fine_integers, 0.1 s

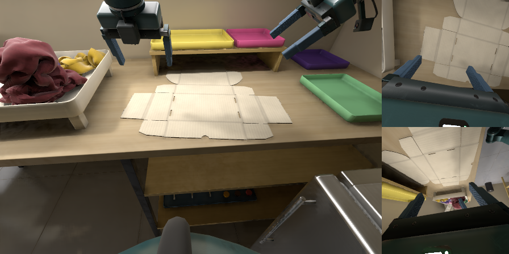R 547 -262 218, 18 65 -74, -98 15 -11, 110. L 543 78 185, 38 -4 -92, -11 -99 0, 110. Base. Head -4 42. Camera 112 -6 340, 74 -5 -67, -7 -100 0
54678,-26195,21832,-16561,18383,5112,11000,54279,7769,18519,30578,-1729,6057,11000,0,0,0,-706,7317

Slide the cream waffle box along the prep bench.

55293,-26270,21306,-15814,18848,5854,11000,54083,6685,17710,30498,-1860,6319,11000,-1,7,2,-710,7317
